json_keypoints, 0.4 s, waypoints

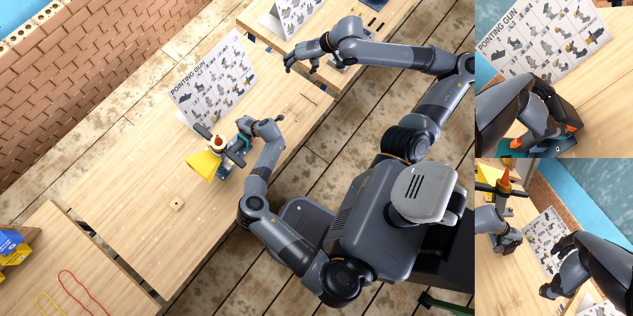R 470 -370 396, 0 0 -100, 94 34 0, 66, tips 17 6 124, 27 88 125, 6 89 124, -13 40 67. L 565 -184 100, -1 1 -100, -98 19 1, 51, tips 17 -11 124, 27 -79 124, 6 -79 124, -14 -43 56. Base. Camera 353 270 1302, 15 -25 -96, -86 -51 0
{"right": {"points": [470.8, -370.2, 515.9, 430.1, -384.8, 396.1, 510.9, -355.7, 395.8], "thumb": [16.7, 5.7, 123.7], "index": [27.3, 87.6, 125.0], "middle": [5.6, 88.5, 124.5], "ring": [-13.1, 40.1, 66.9]}, "left": {"points": [566.6, -184.7, 220.4, 529.9, -177.0, 100.9, 600.0, -190.3, 99.8], "thumb": [17.3, -11.3, 123.7], "index": [26.5, -79.3, 124.5], "middle": [5.6, -79.1, 124.2], "ring": [-13.6, -43.2, 56.1]}, "base": [0.0, 0.0, 0.000]}

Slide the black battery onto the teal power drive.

{"right": {"points": [470.3, -370.0, 516.3, 429.7, -384.5, 396.4, 510.9, -355.5, 396.3], "thumb": [16.8, 5.5, 123.7], "index": [27.7, 86.9, 125.0], "middle": [5.6, 88.3, 124.5], "ring": [-13.1, 40.0, 67.0]}, "left": {"points": [566.2, -184.4, 214.7, 536.4, -178.1, 95.1, 592.8, -188.7, 94.3], "thumb": [21.6, -52.7, 111.8], "index": [24.6, -59.1, 121.0], "middle": [5.6, -57.0, 117.0], "ring": [-13.5, -43.2, 56.0]}}
